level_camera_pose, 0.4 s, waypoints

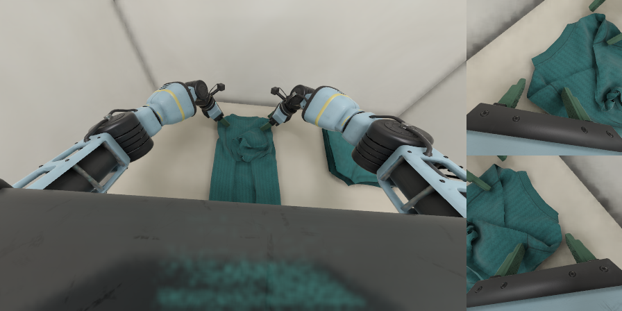R 160 540 526, -44 87 24, 49 0 87, 82. L -45 539 547, 45 87 21, 42 0 -91, 72. Base. Camera 1371, 0 85 53, 100 0 0
R540635381456587524549500587082 L489635387545587521542500409072 B500500500

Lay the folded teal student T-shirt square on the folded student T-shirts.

R540637382457587525549500587082 L489637387545587521542500409072
